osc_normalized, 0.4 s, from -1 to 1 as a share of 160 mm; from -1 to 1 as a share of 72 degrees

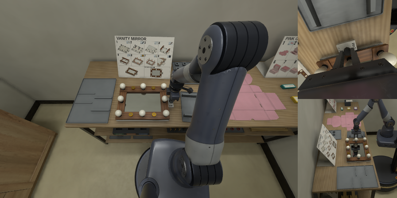R 433 101 864, 0 1 -100, -98 -19 0, 23. Base. Camera 9 167 1515, 52 10 -85, 20 -98 0

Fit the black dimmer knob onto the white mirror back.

[0.015, -0.014, -0.082, -0.007, -0.001, 0.000, 0.99, 0.000, 0.000, 0.000]
